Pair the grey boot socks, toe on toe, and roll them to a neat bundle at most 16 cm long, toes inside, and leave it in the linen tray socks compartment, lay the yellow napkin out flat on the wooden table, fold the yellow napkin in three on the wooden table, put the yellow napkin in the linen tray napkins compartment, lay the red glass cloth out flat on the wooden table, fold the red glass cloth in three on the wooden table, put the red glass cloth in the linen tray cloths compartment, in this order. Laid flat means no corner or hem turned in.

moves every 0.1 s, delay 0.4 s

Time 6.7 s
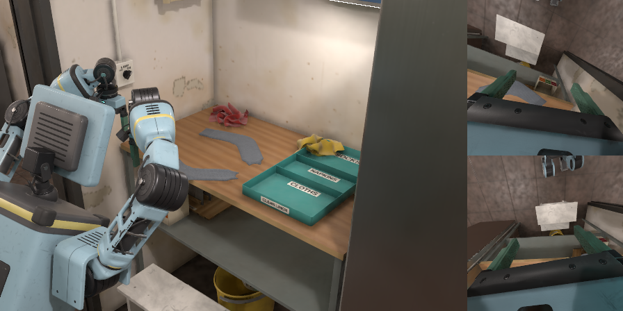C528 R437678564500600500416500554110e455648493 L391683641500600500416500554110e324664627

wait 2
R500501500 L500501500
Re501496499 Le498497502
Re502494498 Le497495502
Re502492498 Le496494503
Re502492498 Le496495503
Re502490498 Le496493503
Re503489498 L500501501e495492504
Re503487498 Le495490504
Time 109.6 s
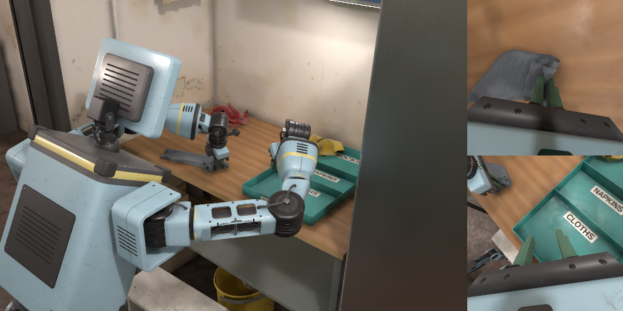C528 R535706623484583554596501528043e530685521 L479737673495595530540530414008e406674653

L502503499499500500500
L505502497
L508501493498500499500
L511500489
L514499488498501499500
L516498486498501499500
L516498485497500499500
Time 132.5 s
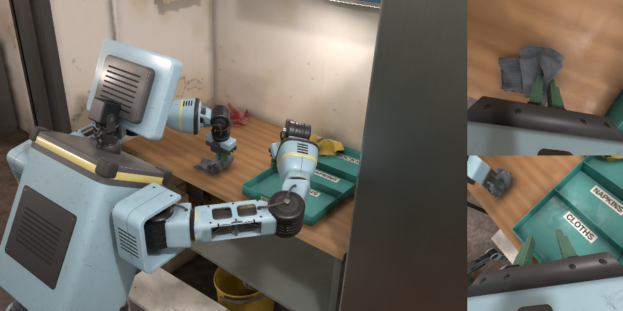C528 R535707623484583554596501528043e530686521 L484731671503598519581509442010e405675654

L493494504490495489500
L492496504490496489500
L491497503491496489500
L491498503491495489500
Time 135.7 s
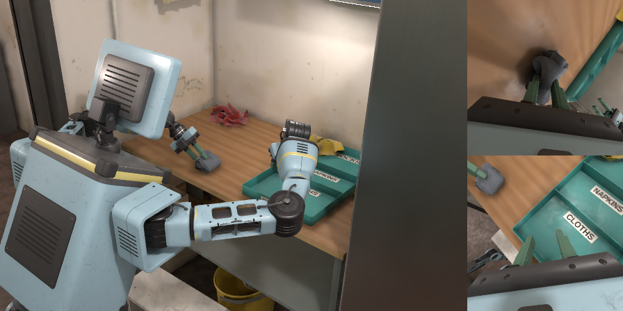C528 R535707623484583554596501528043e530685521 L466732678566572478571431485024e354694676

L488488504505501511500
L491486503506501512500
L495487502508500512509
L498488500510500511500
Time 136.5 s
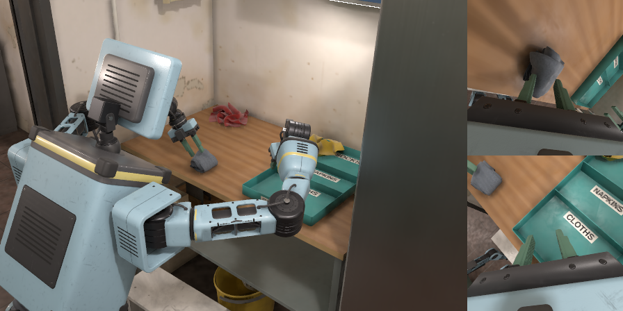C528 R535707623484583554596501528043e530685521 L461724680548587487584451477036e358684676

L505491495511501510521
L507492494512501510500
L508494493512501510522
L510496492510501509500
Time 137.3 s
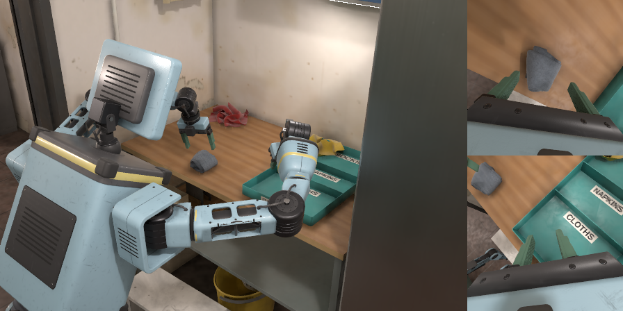C528 R535707623484583554596501528043e530685521 L464717677520596517592487464097e376668670

L501500499501500501500
hold
hold
L498503500
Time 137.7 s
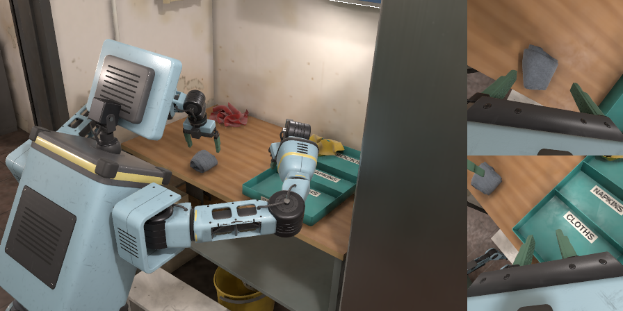C528 R535707623484583554596501528043e530685521 L468716674512596526592499462108e384665665

L496507501500501500500
L494512502500502500500
L493516503500502500500
L493520503500502500500
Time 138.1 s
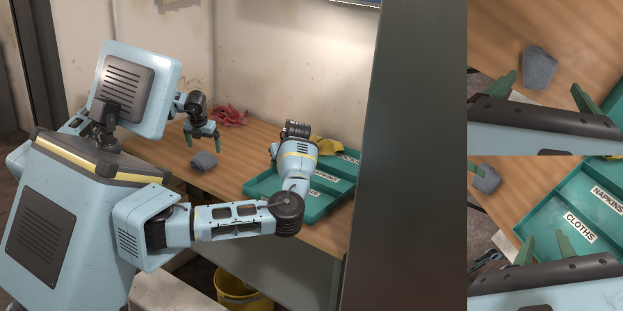C528 R535707623484583554596501528043e530685521 L468716674511596527592500462108e385665665

L494522503500503500500
L496523503
L499523504
L501520505e501507501
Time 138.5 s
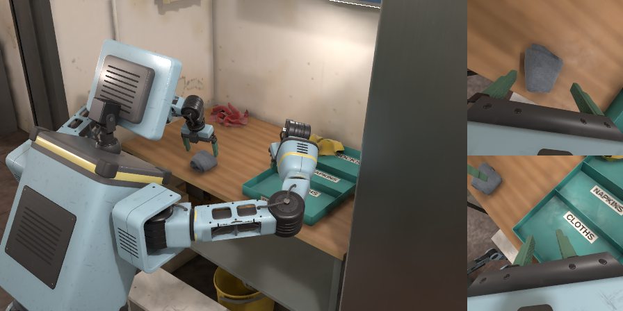C528 R535707623484583554596501528043e530685521 L466721674512596527592500460108e382667667

L502518505
L503513504
L503510503
hold
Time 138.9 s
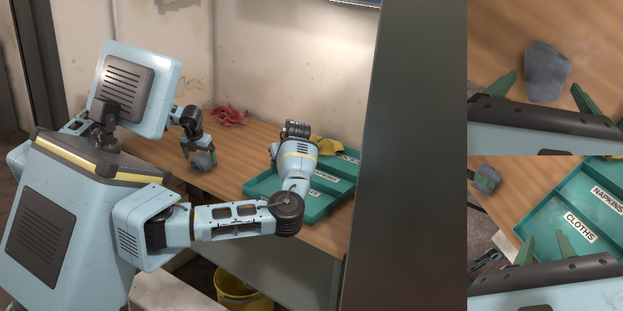C528 R535707623484583554596501528043e530685521 L464732676512596527591500458108e381672669

hold
L500500500500500500489
hold
hold
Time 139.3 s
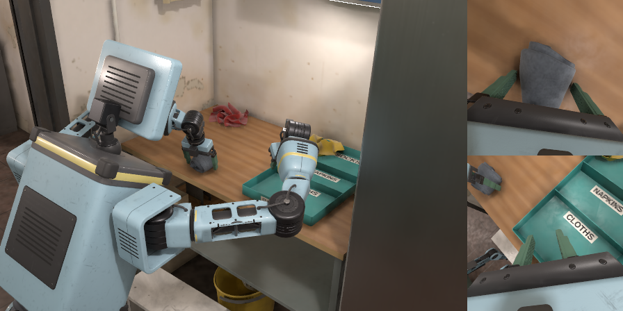C528 R535706623484583554596501528043e530686521 L465737678512596527591500457108e382675669

hold
L500500500500500500490
hold
L500500500500500500490
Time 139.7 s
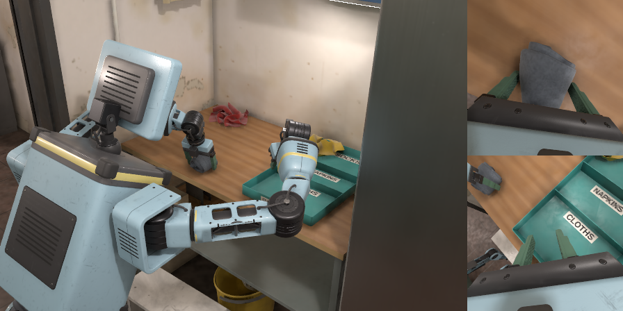C528 R535707623484583554596501528043e530686521 L465737678512596527591500457097e382675669

hold
L500500500500500500497
hold
L500500500500500500490
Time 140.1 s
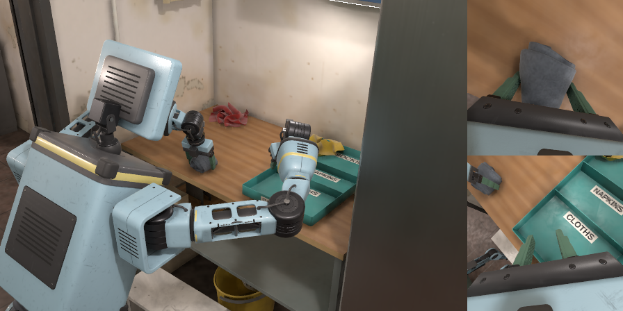C528 R535707623484583554596501528043e530686521 L465737678512596527591500457080e382675669

L500500500500500500490
hold
hold
L500500499500500500490
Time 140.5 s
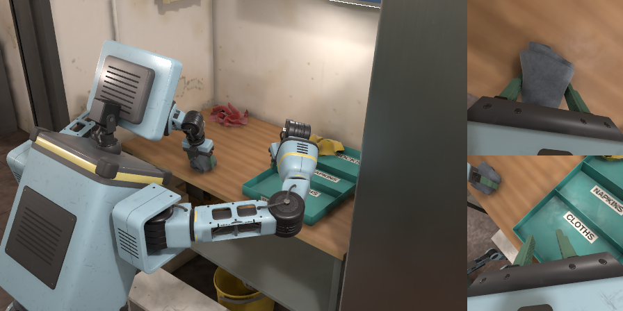C528 R535707623484583554596501528043e530686521 L465737678512596527591500457074e382675669

hold
hold
hold
L501501500500500500490
hold
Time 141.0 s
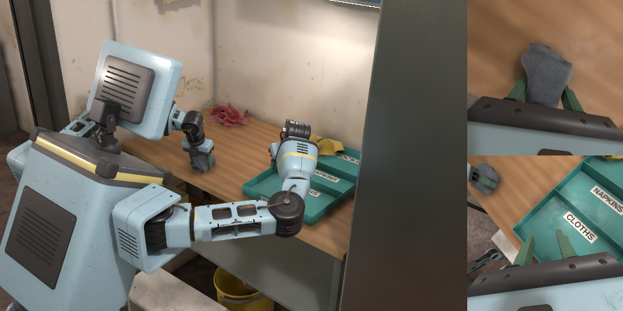C528 R535707623484583554596501528043e530686521 L465737678512596527591500457055e382675669

hold
hold
L500500500500500500490
hold
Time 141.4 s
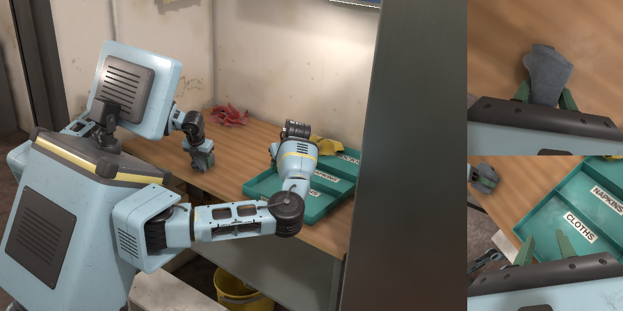C528 R535707623484583554596501528043e530686521 L465737678513596527591500457045e382675669

L500500500500500500497
hold
hold
hold
hold
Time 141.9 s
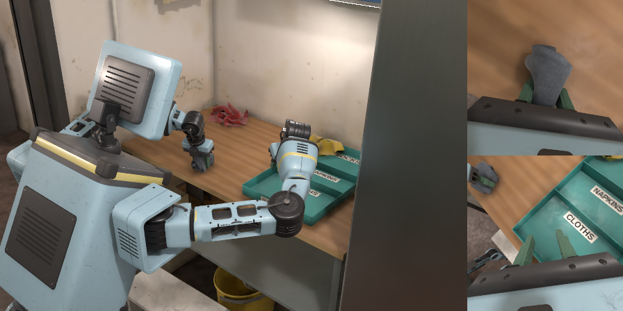C528 R535707623484583554596501528043e530686521 L465737678513596527591500457035e382675669

hold
L500501500500500500504
hold
hold
L500500500500500500496
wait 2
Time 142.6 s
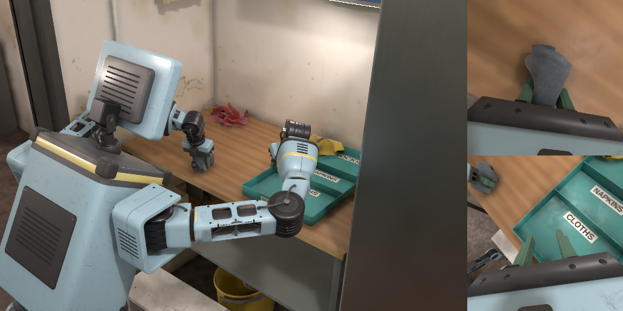C528 R535707623484583554596501528043e530686521 L465737677513596527591500457038e382675669

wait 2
L500500500500500500497
hold
L500501500500500500496
R498500499 L500500500
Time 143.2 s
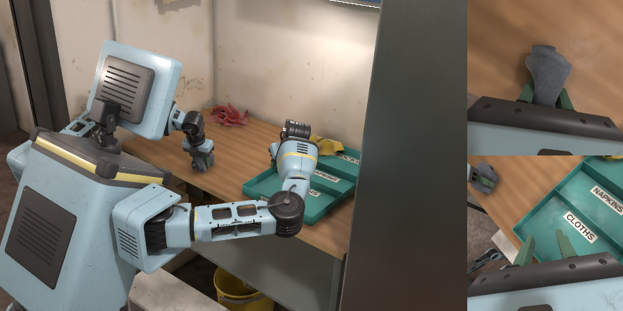C528 R535707623484583554596501528043e530686521 L465737677513596527591500457034e382675669

R495500497499501500500 L500499500
R488500492498503499500 L503489500
R481499487497507499500 L506477500
R476499483496509499500 L509475498500501500500
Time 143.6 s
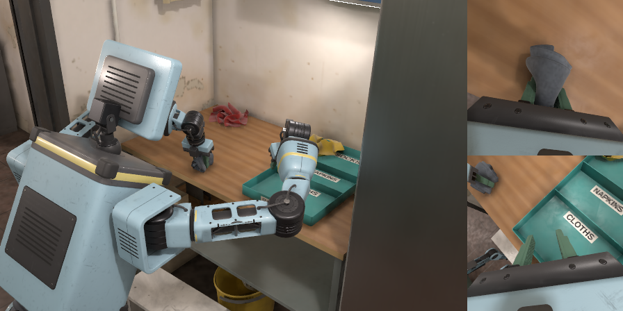C528 R535707623484583554596501528043e530686521 L465737677513595527591500457029e382675669

R474500481495509500500 L511481496500503499500
R473502482494509500500 L513488496501504499500
R473502483494509500500 L515490496501505499500
R473502483494508500500 L516492494501505500500
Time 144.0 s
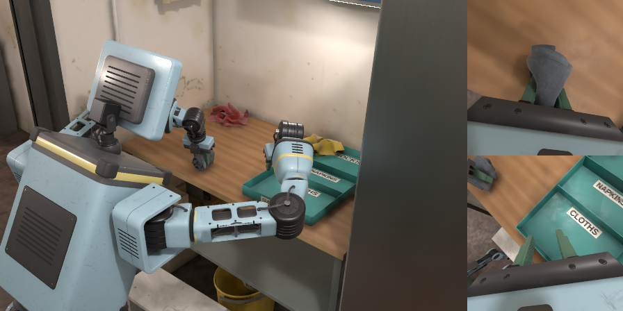C528 R530706620487584553598501522043e530685518 L467732678513596527591500457028e383673668

R473502483494508501500 L516493494501505499500
R472503483494509501500 L518495492501505499500
R471504483494509500500 L519496491501505499500
R471505484494508500500 L521496490501506499500
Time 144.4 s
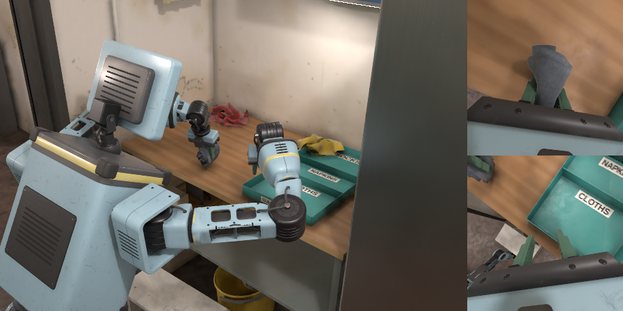C528 R518707612495588547600501508043e530683513 L472726676515595527588500452028e387670665

R472505485494508501500 L522496490501505499500
R473505486494508501500 L522498489501505499500
R475505488495507500500e499491509 L521499490501505500500
R480504491496506500500 L517500492501503500500
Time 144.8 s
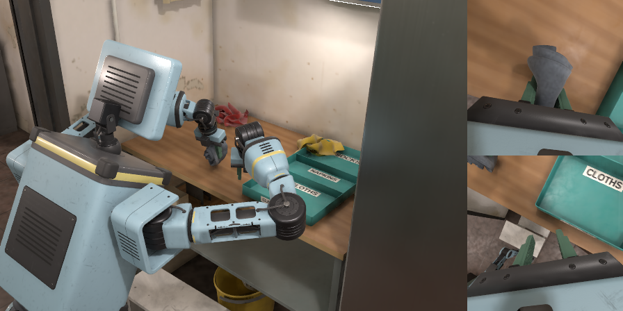C528 R506708604501592540600501495043e530681513 L480723672518595527584500446028e393670662

R486503493497505500500 L513500493501502499500
R491503496 L508502496
R496500499499500500500
hold
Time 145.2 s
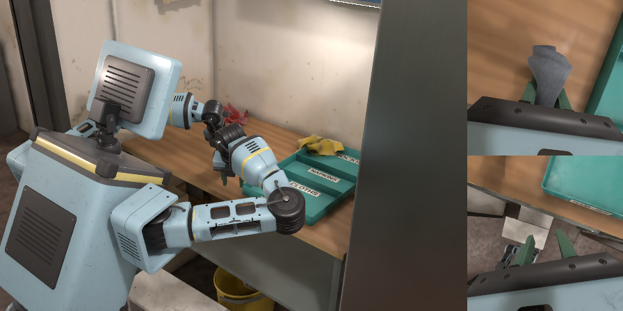C528 R494710598505595532598501483043e530678516 L489722668520594526580500439028e401671656

hold
hold
hold
hold
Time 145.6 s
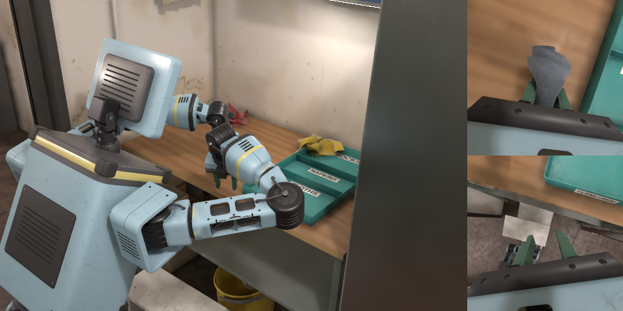C528 R490711596506596529598500478043e530677519 L493722666521594527579500438028e404671654

hold
R500499500 L500498500
R499494500e500505504 L500492500e501496499
R499485500e500505507 L500483500e500491498
R500477500501500500500e498501508 L500476500e500485497
R500473500e497496507 L500472499501501500500e500483496
R500473500e496490505 L501471499e500480494
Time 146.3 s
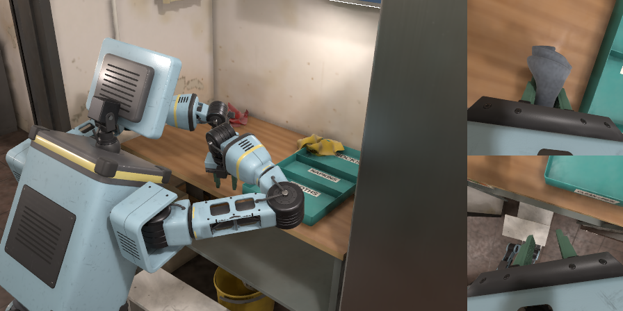C528 R490711596506596528598500479043e530677519 L493722666522594527579500438028e404671654

R500477500e496487503 L500476500500500500500e500480493
R500481500e496488502 L500481500e500482494
R500485500e496491502 L500485500e500486494
R500488500e495494501 L500489500e500489494
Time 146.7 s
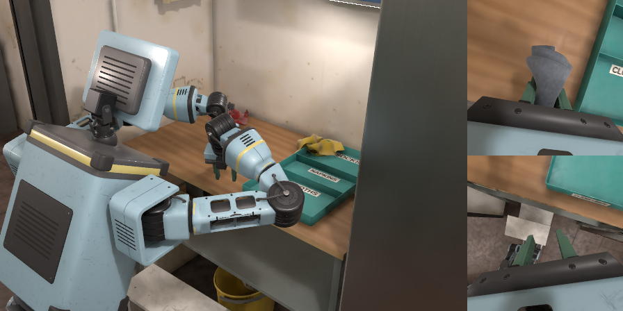C528 R490703596506595529598500479043e529677522 L493714666522594527578500438028e404665652

R500493500499500500500e494496499 L500495500499500500500e501491492
R500500501 L500503500
hold
R500503499 L499504500500500501500
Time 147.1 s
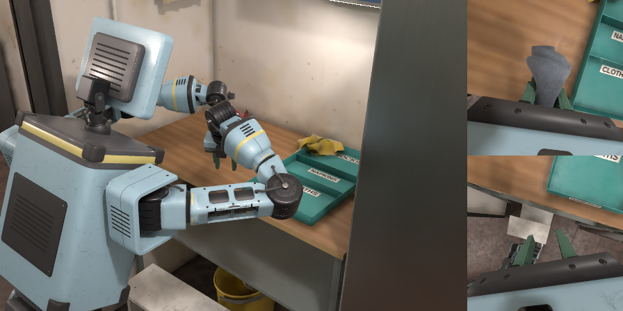C528 R490692596506595529598500479043e527672523 L493703666522594527578500438028e404657649

hold
hold
L500499500
hold
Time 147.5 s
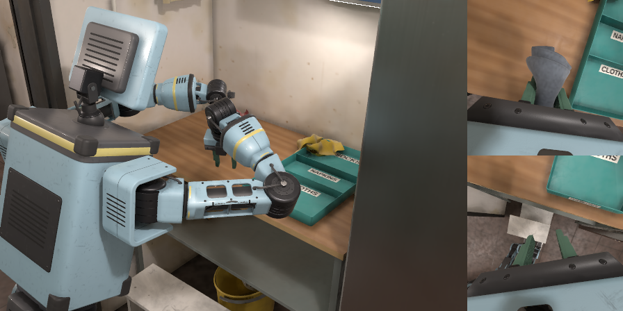C528 R490692596506596528598500479043e526672523 L493703666522594526578499438028e404656647

L500500502 B500499500
L498499503 B499498499
L497499505 B498496499
L496499507 B496494498
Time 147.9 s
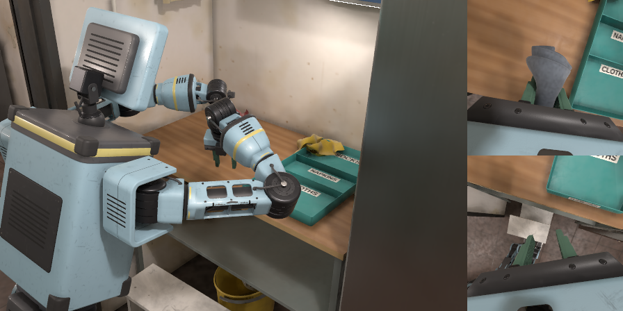C528 R490691596506596528598500479043e526672522 L493702666521594527578500438028e404655647

L496499509 B495492498
L495500511500499500500 B495491498
L493499513 B494489498
L492500516 B493488497
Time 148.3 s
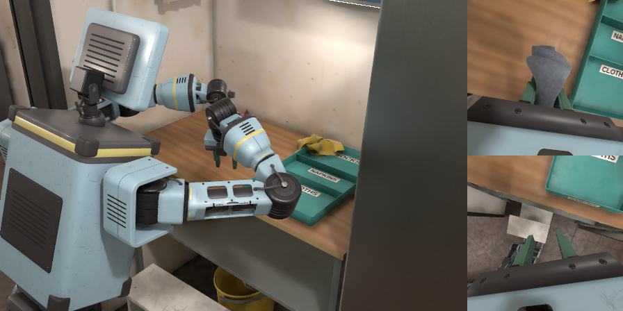C528 R490691595506596528598500479043e526672521 L493702667521594527578500438028e404655647

L492499516 B493488496
L492499516500499500500 B493487496
L492500517 B492486497
L492500517 B492486497
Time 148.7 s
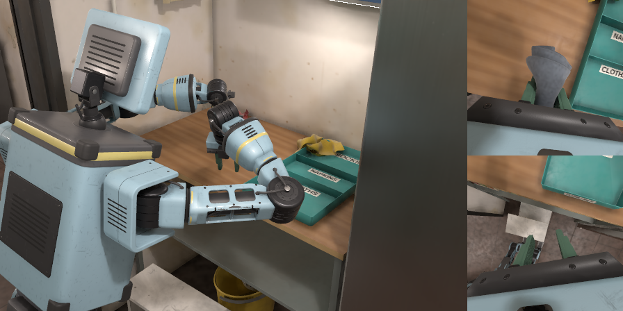C528 R493691590506596528598500478043e528672516 L493702667521594527578500438028e405656645

L492499516500499500500 B492487497
L492499516 B493488497
L492500516 B493488497
L493500515 B494489497
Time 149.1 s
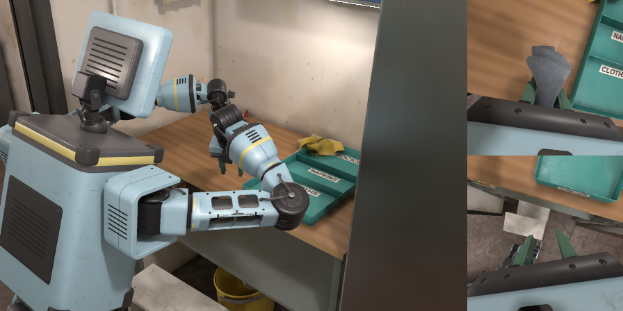C528 R495691583507596528597500477043e530672508 L493702667521594526578500438028e405656641

L494500512500499500500 B494490497
L495500510 B495491497
L495500509 B496493498
L497500507 B497495499
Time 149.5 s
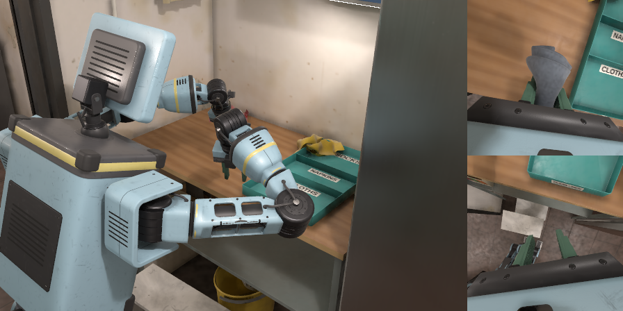C528 R498691575507596528597500476043e532672501 L493702666521594526578500438028e406656637

L498500505 B498497499
R500500501 L498500503
L498499502 B500499500
L498500502
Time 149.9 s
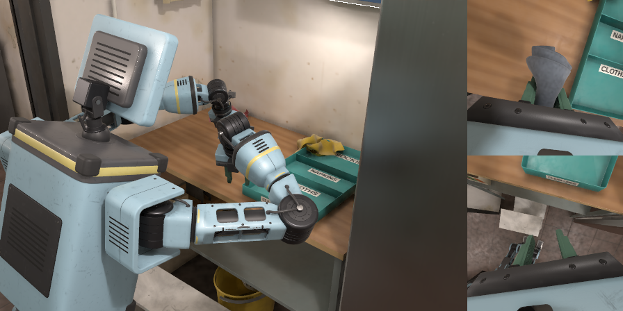C528 R500691570507596528597500475043e533672496 L494702666521594526578500438028e407656634

L497500502 B500498499
L496500503 B500496498
L495500504500499500500 B500495498
L494500504 B500494498
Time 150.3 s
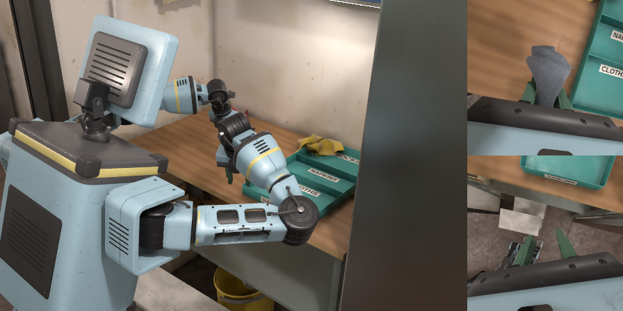C528 R500691569507596528597500475043e533672495 L493702666521594526578500438028e407657633

L491500506 B501493497
L490499507 B501492497
L490499508500499500500 B500492496
L489500508 B500491496
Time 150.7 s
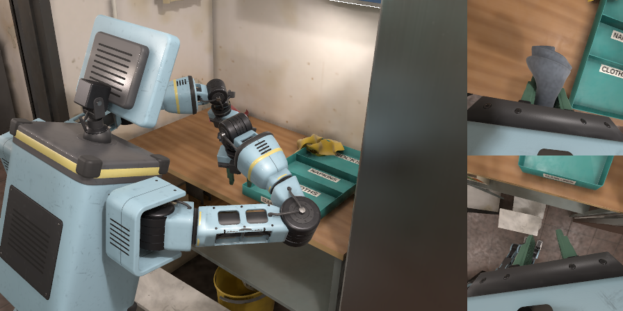C528 R501691568507596528597500475043e534672493 L493702667522594526578500437028e407657634

L487500509500499500500 B501490496
L486500511500499500500 B501488496
L486500512500499500500 B501488495
L485500511500499500500 B501487494
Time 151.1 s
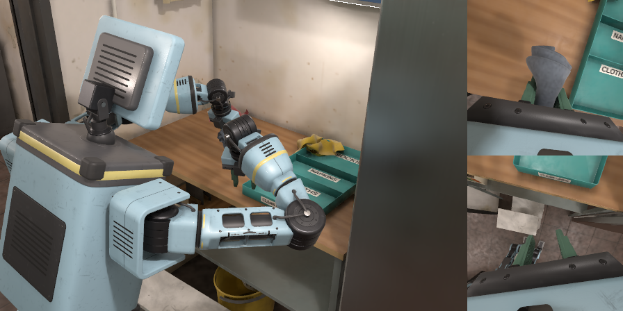C528 R505691565508596528596500474043e537672490 L493702666521594526578500438028e406656634

L483499511500499500500 B501487494
L482500512500499500500 B500486494
L482500513500499500500 B500485494
L481500514500499500500 B501485494
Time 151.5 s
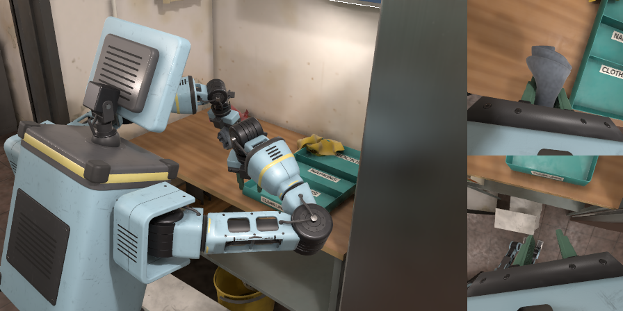C528 R509691561508596528596500472043e540672485 L493702667521594526578500438028e406657635

L481499514500499500500 B501484494
L481500515500498500500 B501484493
L480500514 B501484493
L480500514500499500500 B501484493
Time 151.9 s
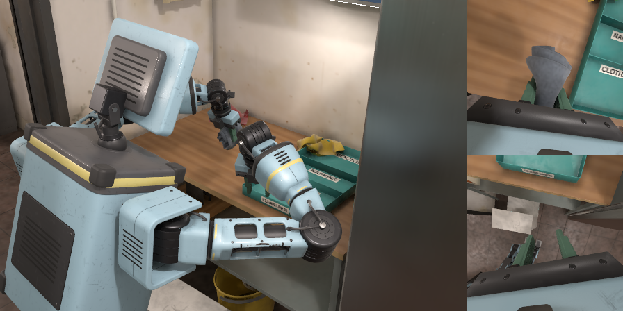C528 R514691555508596528596500471043e544672478 L493702666522594527578500438028e406657634

L479500515500499500500 B501483493
L479500516500498501500 B501483493
L479500515 B501483493
L480500515500499500500 B501483493
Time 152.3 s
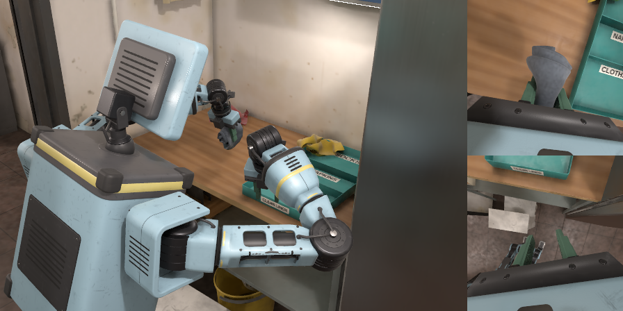C528 R521691548509596528595500469043e549672471 L493702666522594527578500438028e406657633

L479500516500499500500 B501483493
L479500515500498500500 B501483493
L480500514 B501483493
L481500514500499500500 B501484493
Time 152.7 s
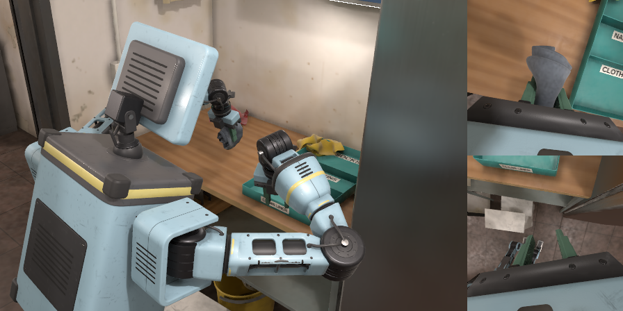C528 R528691540510596528594500467043e554672463 L493702666521594527578500438028e407657631

L481499514500499500500 B501484493
L480500515500498500500 B501484493
L481500514 B501485494
L483500512500499500500 B501486494
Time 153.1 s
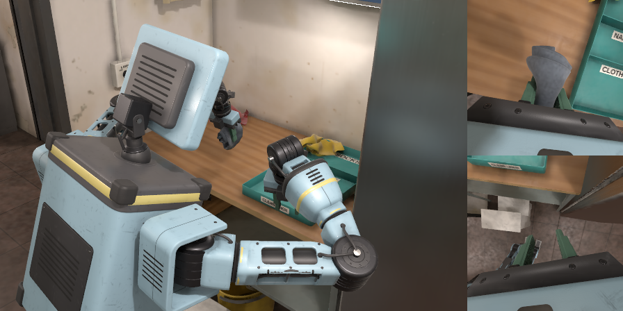C528 R534691533510596527594500465043e558672455 L493702666521594527578500438028e408658628

L483500512 B501486494
L484500512500499500500e488497502 B501487494
L485500512 B501488495
L486500511500499500500 B500488495
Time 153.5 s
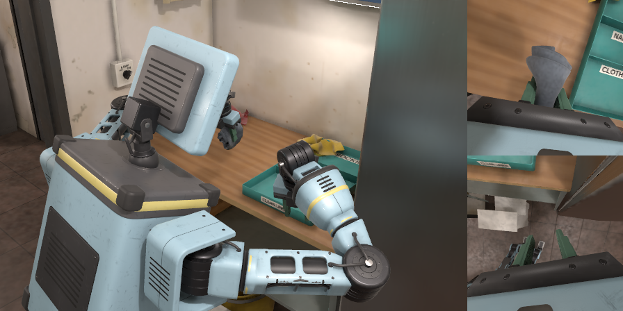C528 R539691527511596527593500463043e563672447 L493702666521594527578500438028e410659625

L486498511 B500489496
L487500508500499500500 B501490496
L489500508 B501491496
L491501508 B500491496
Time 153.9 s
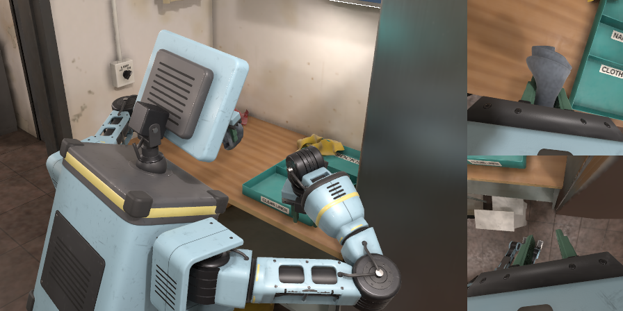C528 R544692520511596527592500461043e566673442 L494703666521594527578500437028e411658622

L491501507500499500500 B500492497
L491499505 B501494498
L493499505 B501495498
L496501505 B500496498
